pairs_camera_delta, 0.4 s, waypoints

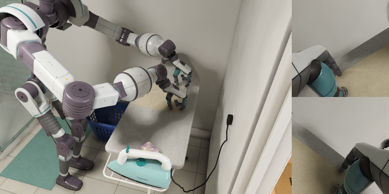R 171 59 1378, -1 81 59, 99 10 -12, 20, tips 21 30 153, 23 86 154, 8 54 93. L 232 -83 1573, -1 81 58, -97 -15 20, 20, tips 22 -30 153, 22 -86 155, 9 -54 93. Camera 1755, 1 -81 -59

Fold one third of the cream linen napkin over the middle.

R: position x=-4 y=+3 z=+2 rotation rx=-0.1 ry=-0.1 rz=+0.3 grip=-8 thumb thumb_x=+0 thumb_y=+5 thumb_z=+0 index index_x=+0 index_y=-5 index_z=+0 middle middle_x=+0 middle_y=+0 middle_z=+0 | L: position x=-5 y=+2 z=+3 rotation rx=+0.2 ry=-0.3 rz=+0.5 grip=-11 thumb thumb_x=+0 thumb_y=-6 thumb_z=+0 index index_x=+1 index_y=+11 index_z=+0 middle middle_x=+0 middle_y=+0 middle_z=+0
